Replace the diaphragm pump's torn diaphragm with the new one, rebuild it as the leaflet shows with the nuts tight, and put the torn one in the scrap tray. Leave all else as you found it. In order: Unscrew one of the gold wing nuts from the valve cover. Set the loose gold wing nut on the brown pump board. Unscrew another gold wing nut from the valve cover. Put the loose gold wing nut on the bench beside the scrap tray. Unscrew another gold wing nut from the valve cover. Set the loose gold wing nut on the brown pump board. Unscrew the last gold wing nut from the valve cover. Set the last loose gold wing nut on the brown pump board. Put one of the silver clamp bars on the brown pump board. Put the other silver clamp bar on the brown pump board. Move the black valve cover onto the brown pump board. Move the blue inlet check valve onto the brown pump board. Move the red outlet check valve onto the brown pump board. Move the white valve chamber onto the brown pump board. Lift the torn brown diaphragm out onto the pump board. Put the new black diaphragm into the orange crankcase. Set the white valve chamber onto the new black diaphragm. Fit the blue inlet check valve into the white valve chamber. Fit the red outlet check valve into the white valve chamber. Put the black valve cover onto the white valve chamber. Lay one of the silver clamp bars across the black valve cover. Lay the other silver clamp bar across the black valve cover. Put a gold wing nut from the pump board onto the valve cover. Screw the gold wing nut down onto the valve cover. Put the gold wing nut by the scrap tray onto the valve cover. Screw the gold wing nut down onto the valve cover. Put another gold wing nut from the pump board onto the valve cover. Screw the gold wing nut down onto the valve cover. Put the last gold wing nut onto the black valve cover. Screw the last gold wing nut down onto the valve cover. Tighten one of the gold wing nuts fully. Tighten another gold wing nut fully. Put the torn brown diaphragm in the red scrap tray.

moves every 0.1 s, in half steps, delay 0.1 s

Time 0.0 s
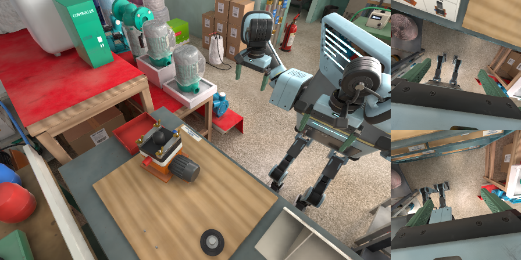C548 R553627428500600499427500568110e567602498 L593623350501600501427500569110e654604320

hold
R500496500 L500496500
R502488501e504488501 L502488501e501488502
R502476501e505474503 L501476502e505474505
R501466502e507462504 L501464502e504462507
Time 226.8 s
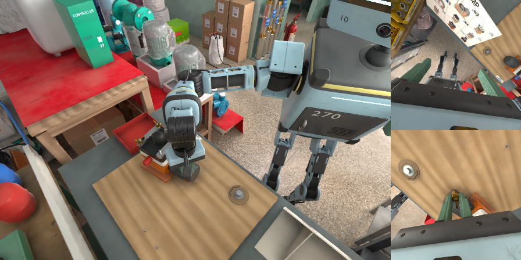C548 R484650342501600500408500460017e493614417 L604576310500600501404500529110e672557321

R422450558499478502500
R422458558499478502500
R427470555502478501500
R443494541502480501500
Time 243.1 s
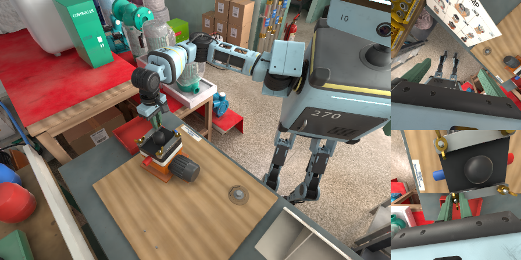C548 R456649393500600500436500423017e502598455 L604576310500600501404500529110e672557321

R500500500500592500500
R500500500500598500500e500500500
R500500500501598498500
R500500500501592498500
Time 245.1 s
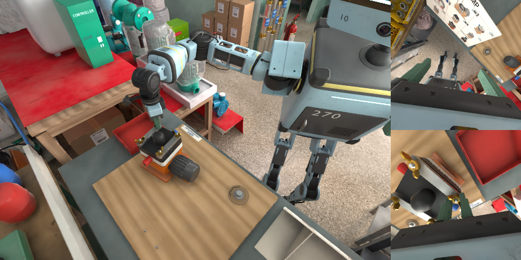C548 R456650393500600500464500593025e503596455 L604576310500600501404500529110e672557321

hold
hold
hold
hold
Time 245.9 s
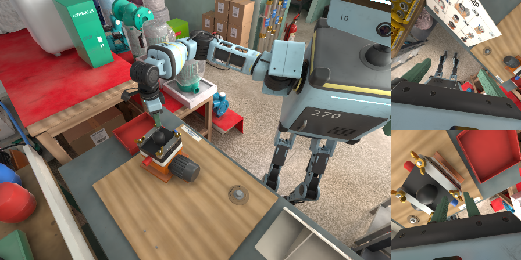C548 R458641392499600500453500588036e503596455 L604576310500600501404500529110e672557321

R528478481500420500500e495510495
R530482479500416500500
R530486479500418500500
R532488480500418500500
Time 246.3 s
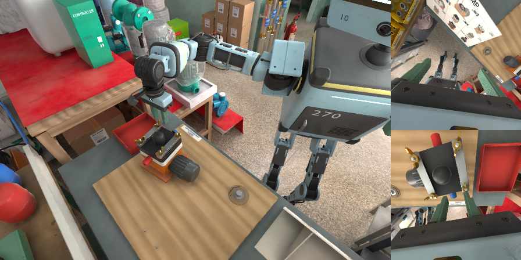C548 R464637388500600500411500545036e502597454 L604576310500600501404500529110e672557321

R535492478500418500500
R533494478500418500500
R533498478500416500500
R533504478500418500500
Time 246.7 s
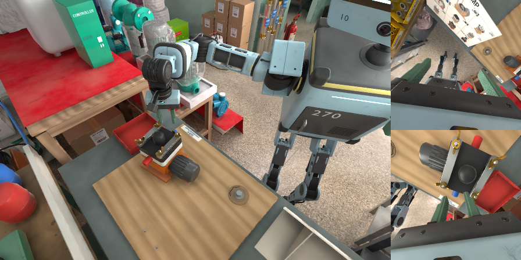C548 R471636383500600500401500485036e501598452 L604576310500600501404500529110e672557321

R530512479500418500500
R528520483500418500500e496510493
R520528489500418500500
R510530492498422499500
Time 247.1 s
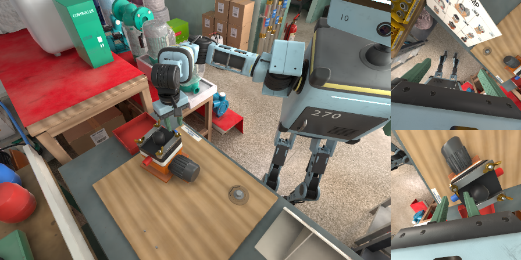C548 R477640379500600500428500431036e501599451 L604576310500600501404500529110e672557321

R505520497500452500500
R502508499500482500500
hold
hold
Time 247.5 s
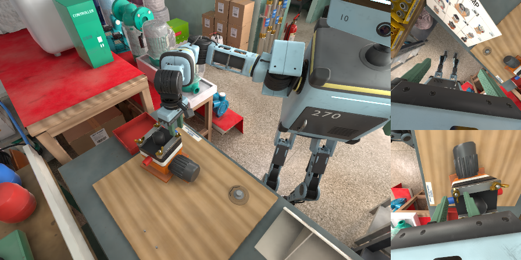C548 R477643379500600500445500417036e501599452 L604576310500600501404500529110e672557321

R498522499500500500500
R498544499500498500497
R500538500
R500518500
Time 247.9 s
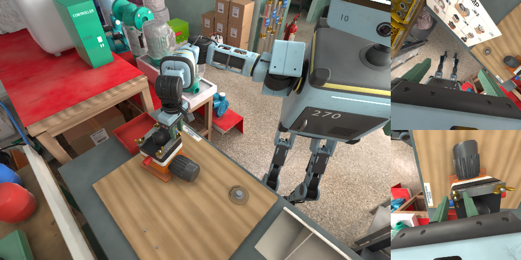C548 R477649379500600500446500416033e501599452 L604576310500600501404500529110e672557321

hold
hold
R500500500500500500467
hold
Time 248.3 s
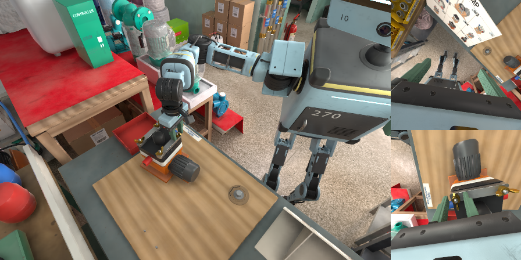C548 R477649379500600500445500416019e501599452 L604576310500600501404500529110e672557321

hold
hold
R500500500500506500500
R500500500500540500500
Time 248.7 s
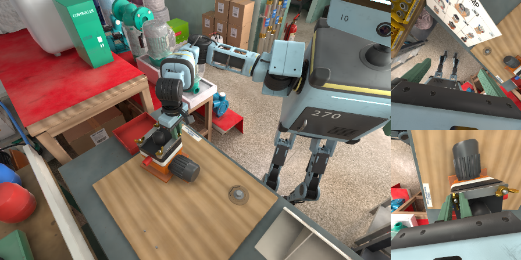C548 R477649379500600500444500417017e501599452 L604576310500600501404500529110e672557321

R500500500500574500500
R499500502500592500500e500502500
R499500502501596498500
R499500502501596498500
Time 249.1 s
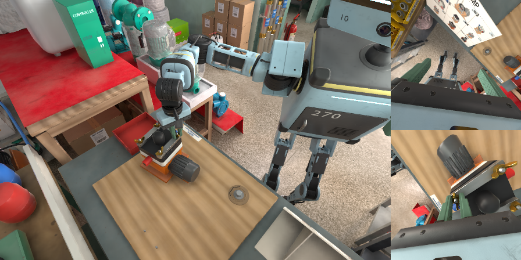C548 R477649379500600500407500464017e501599452 L604576310500600501404500529110e672557321

R500500500500590500500
R502500501500558500500
hold
hold
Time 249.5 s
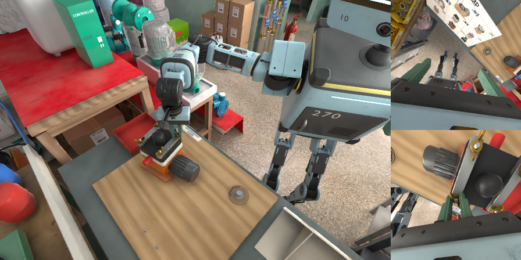C548 R477650379500600499400500507017e501598453 L604576310500600501404500529110e672557321

hold
R500500500501544498500
R500500500501586498500
R500500500501602498500e499504498
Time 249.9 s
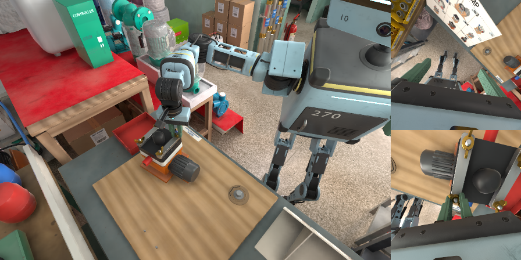C548 R477650379500600500407500536017e501598452 L604576310500600501404500529110e672557321

R500500500502604501500
R500500500502606501500
R500500500501602498500
R500500500501568498500
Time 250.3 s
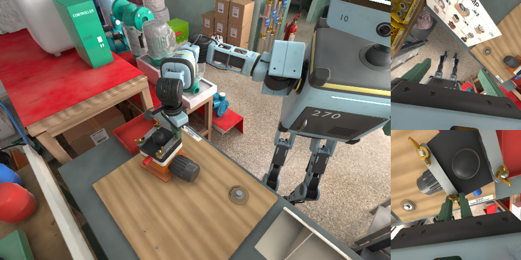C548 R477650379500600500453500589017e501598452 L604576310500600501404500529110e672557321

hold
hold
hold
R500500500500510500519
hold
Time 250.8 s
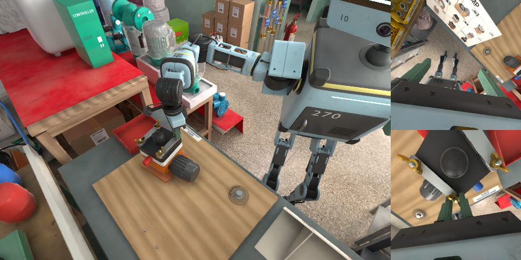C548 R477650379500600500462500592017e501597452 L604576310500600501404500529110e672557321

hold
hold
hold
hold
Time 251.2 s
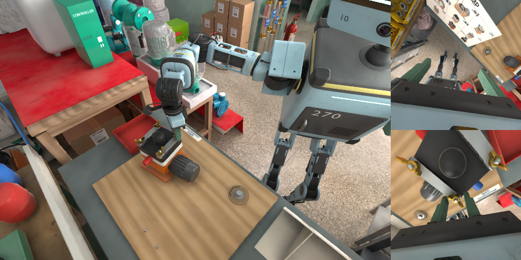C548 R477649379500600500465500594036e501597452 L604576310500600501404500529110e672557321

R502470501
R505444497
R521448485
R541472472
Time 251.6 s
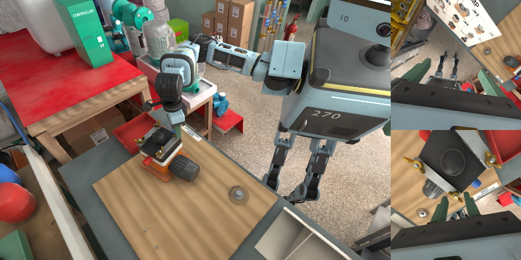C548 R478642378500600499466501594036e501598451 L604576310500600501404500529110e672557321

R561496457
R574514448
R582528443
R581534445
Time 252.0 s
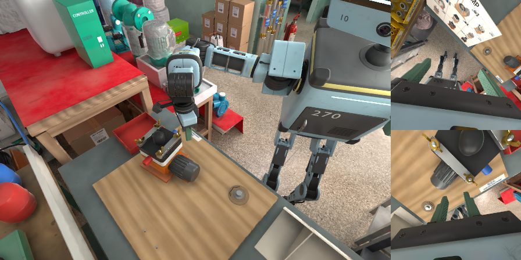C548 R492642368500600499466500594036e497602443 L604576310500600501404500529110e672557321

R579538447
R577542446500500500500
R577548446
R574552448e493544428
